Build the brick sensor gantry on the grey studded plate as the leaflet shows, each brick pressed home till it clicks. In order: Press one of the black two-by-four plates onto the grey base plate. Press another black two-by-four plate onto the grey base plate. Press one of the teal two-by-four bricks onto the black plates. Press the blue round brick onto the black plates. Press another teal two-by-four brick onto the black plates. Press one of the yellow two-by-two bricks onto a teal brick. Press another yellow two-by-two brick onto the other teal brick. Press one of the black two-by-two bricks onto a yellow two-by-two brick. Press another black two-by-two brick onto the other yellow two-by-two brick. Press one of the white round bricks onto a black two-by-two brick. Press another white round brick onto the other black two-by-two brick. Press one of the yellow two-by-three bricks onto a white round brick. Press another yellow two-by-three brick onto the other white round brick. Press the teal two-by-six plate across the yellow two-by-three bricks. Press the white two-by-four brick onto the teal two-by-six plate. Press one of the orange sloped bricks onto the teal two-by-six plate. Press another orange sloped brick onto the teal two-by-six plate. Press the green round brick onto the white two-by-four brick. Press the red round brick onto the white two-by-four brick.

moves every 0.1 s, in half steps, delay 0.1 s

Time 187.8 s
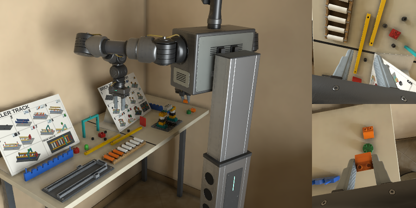C521 R553687750523588541587501450031e580587735 L453666654500600500418500557041e421569611

R427470418498506498500e396460448
R429476418498506498500e402466441
R431482420500506500500e412480439
R437488428500504500500
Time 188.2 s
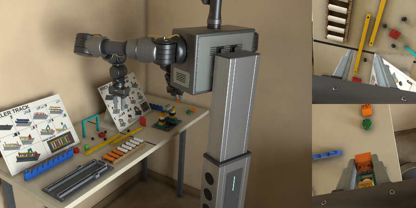C521 R539682734525588540585500447031e561580724 L453666654500600500418500557041e421568611

R452500445
R470514467
R487520485
hold
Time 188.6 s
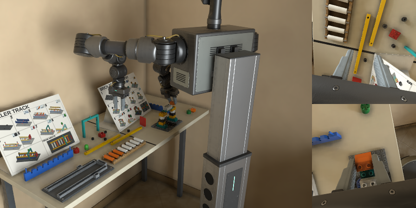C521 R532683726526588540584500446031e554582718 L453666654500600500418500557041e421569611

hold
hold
hold
R500504498500502500500
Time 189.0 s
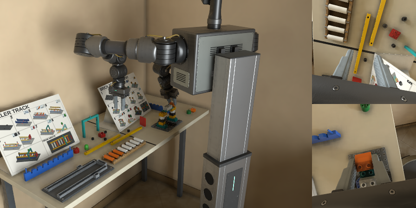C521 R532684726526588539584500446031e554583717 L453666654500600500418500557041e421569611

R500508500
R500510500
R500510500
R500514498
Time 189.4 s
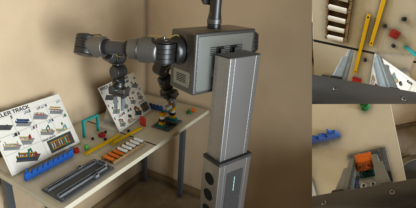C521 R531686726526588539584500445031e554585717 L453666654500600500418500557041e421569611

R500518498500500502500
R500520498
R500522500
hold
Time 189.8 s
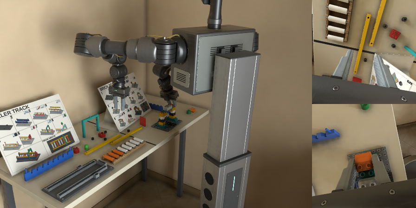C521 R531687726526588540584500445031e554586716 L453666653500600500418500557041e421569611

hold
R500510500498500502500
R500502500
R500500500
hold
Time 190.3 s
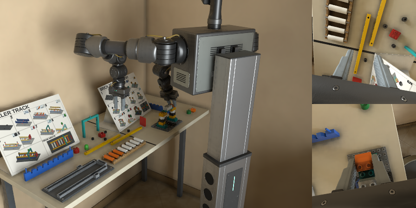C521 R531687726526588540584500446031e554586717 L453666654500600500418500557041e421569611

hold
R500500498500500500515
hold
hold
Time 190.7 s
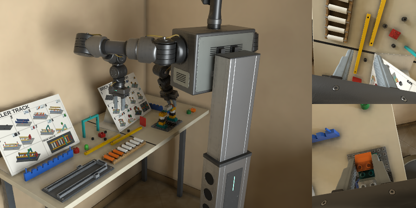C521 R531687726526588539584500445036e554586717 L453666654500600500418500557041e421569611

hold
R500494500
R502472500
R509450506500500502500e503446515
